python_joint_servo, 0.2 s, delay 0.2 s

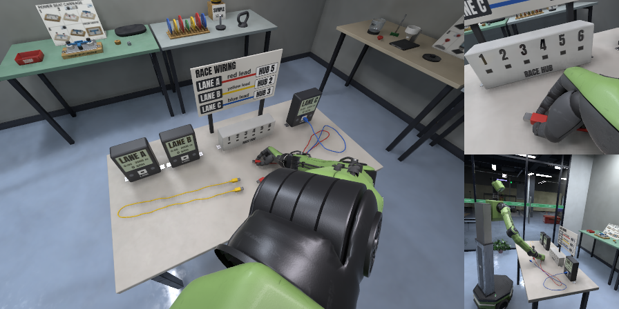R joints -26 50 54 20 115, 316 -585 15, 58 37 -73, 54 -84 0, 4, tips 13 32 124, 16 58 126, 7 44 66, -10 42 59. Torso joints 816. Base. Head -54 52. Camera 93 -61 765, 36 -50 -78, -81 -58 0
arm.servo_j([-0.455, 0.872, 0.946, 0.346, 2.008])
arm.gripper.move(0.004)
arm.move_thumb(0.013, 0.032, 0.124)
arm.move_index(0.016, 0.058, 0.126)
arm.move_middle(0.007, 0.044, 0.066)
arm.move_ring(-0.010, 0.042, 0.059)
torso.move(0.816)
base.move(0.000, 0.000, 0.000)
head.move(-0.948, 0.901)

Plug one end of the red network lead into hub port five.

arm.servo_j([-0.513, 0.926, 1.018, 0.303, 2.068])
arm.gripper.move(0.000)
arm.move_thumb(0.012, 0.058, 0.114)
arm.move_index(0.020, 0.033, 0.115)
arm.move_middle(0.007, 0.044, 0.065)
arm.move_ring(-0.010, 0.043, 0.057)
